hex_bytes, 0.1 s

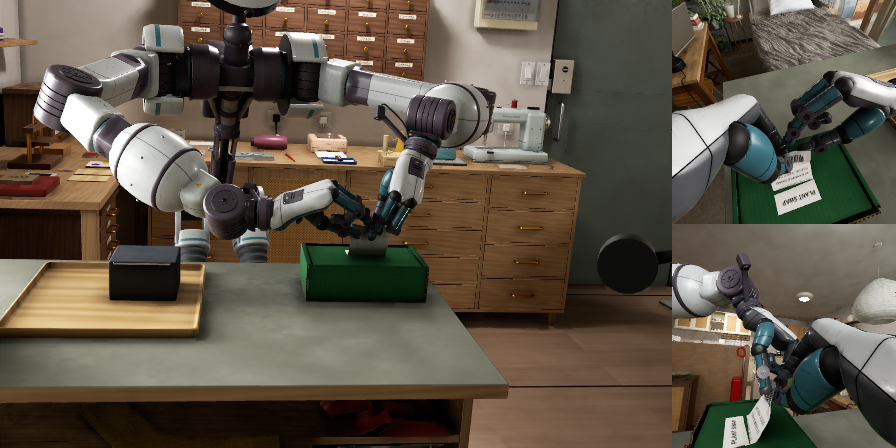R 63 357 1426, 81 52 27, 58 -72 -37, 4, tips 21 41 153, 24 75 155, 9 54 93. L 96 370 1445, -43 89 16, -12 -23 97, 0, tips 22 -51 152, 25 -66 155, 9 -54 88. Base. Camera 1361, 1 24 97, 100 -6 0

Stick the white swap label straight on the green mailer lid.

7F37E57CB800800800F89800800800800800800800800800800800800800800800FFF7FF7CC7E77FF82B7E68007FC7E2800800800
